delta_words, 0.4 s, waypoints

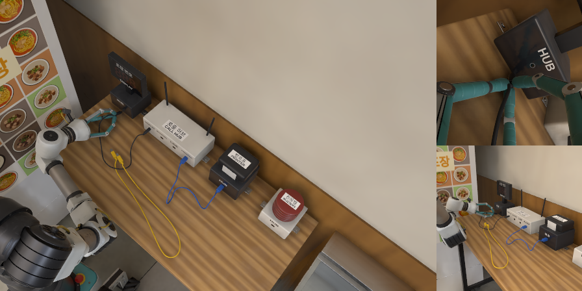R -280 1318 886, 58 41 70, 80 -46 -39, 2, tips 0 -6 198, 9 6 199, -5 3 198. Base. Camera 1335, 9 86 51, 99 -10 0

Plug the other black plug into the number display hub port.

R left 1 up 5 near 2 tipaway 1 tipright 1 close 2t500499502i489495496m505496499 B500500500
